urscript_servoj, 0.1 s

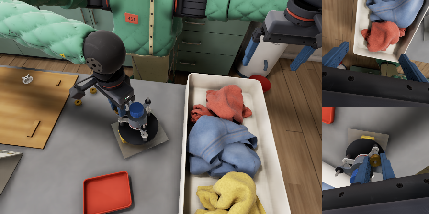R joints 116 27 -100 106 112 -85 113, 685 27 981, 0 0 -100, -59 -81 0, 23. L joints 118 68 -83 113 114 -115 50, 594 414 1132, 0 0 -100, 0 -100 0, 110. Torso joints 455. Base. Camera 1002 172 1470, -57 -4 -82, -11 99 3
servoj([2.0271, 0.4644, -1.7510, 1.8463, 1.9618, -1.4917, 1.9640]) # right
rq_move(203) # right
servoj([2.0538, 1.1941, -1.4438, 1.9688, 1.9828, -2.0146, 0.8798]) # left
rq_move(0) # left
set_torso([0.455])
set_base([0.000, 0.000, 0.0000])

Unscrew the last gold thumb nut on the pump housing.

servoj([2.0264, 0.4628, -1.7498, 1.8443, 1.9658, -1.4941, 1.9629]) # right
rq_move(255) # right
set_base([0.000, 0.000, 0.0001])
